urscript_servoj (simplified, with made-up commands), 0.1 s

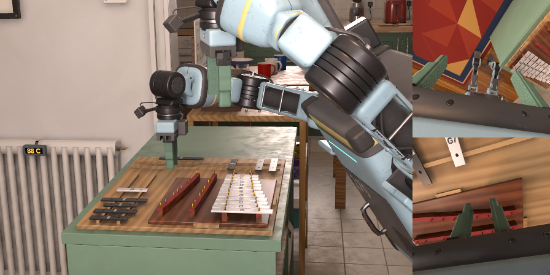R joints 129 61 -84 100 96 -102 58, 514 -360 92, -1 0 -100, -32 -95 0, 30. L joints 166 25 -90 75 -54 115 -121, 470 146 365, 0 0 -100, 0 -100 0, 110. Torso joints 319. Base. Camera 679 1368 600, -14 -96 -25, -99 16 -3
right: servoj([2.2587, 1.0616, -1.4595, 1.7376, 1.6710, -1.7781, 1.0151])
right: rq_move(186)
left: servoj([2.8896, 0.4318, -1.5726, 1.3131, -0.9503, 2.0151, -2.1175])
left: rq_move(0)
set_torso([0.319])
set_base([0.000, 0.000, 0.0000])

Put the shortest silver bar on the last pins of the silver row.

right: servoj([2.2265, 0.9223, -1.4603, 1.4763, 1.6033, -1.7549, 0.8843])
left: servoj([2.8900, 0.4317, -1.5721, 1.3123, -0.9498, 2.0155, -2.1176])
